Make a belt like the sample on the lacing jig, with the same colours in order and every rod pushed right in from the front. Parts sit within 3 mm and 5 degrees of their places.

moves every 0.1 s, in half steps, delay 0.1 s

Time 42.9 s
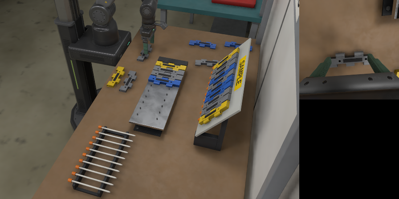C544 R500736600500600500468500405097e471593624

hold
R502500499
hold
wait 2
R498520499
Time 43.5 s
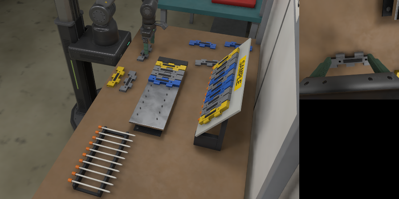C544 R501736600500600500468500405097e471593623

R498540499
R499546498
R500538500
R498522501
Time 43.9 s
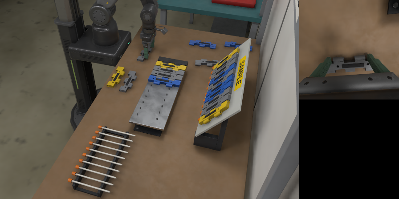C544 R501746599500600500468500405097e483598620

hold
R498500501
R500500500500500500479
hold
